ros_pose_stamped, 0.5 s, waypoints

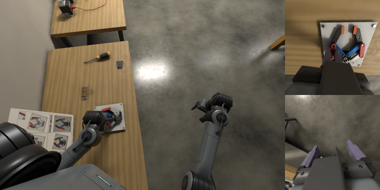R 536 -177 69, 0 0 -100, 0 -100 0, 94. L 179 262 50, 0 -1 -100, 88 48 0, 13. Base. Camera 206 29 836, 29 18 -94, 53 -85 0
right_pose: {position: {x: 0.5358, y: -0.1768, z: 0.0694}, orientation: {x: 1.000, y: 0.000, z: 0.000, w: 0.000}}
right_gripper: {position: 0.0940}
left_pose: {position: {x: 0.1793, y: 0.2615, z: 0.0497}, orientation: {x: 0.508, y: 0.861, z: -0.003, w: 0.002}}
left_gripper: {position: 0.0134}
base: {forward: 0.0000, left: 0.0000, turn_left: 0.000}

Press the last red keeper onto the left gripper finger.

right_pose: {position: {x: 0.5358, y: -0.1768, z: 0.0693}, orientation: {x: 1.000, y: 0.000, z: 0.000, w: 0.000}}
left_pose: {position: {x: 0.1790, y: 0.2614, z: 0.0393}, orientation: {x: 0.508, y: 0.861, z: -0.003, w: 0.002}}
left_gripper: {position: 0.0063}
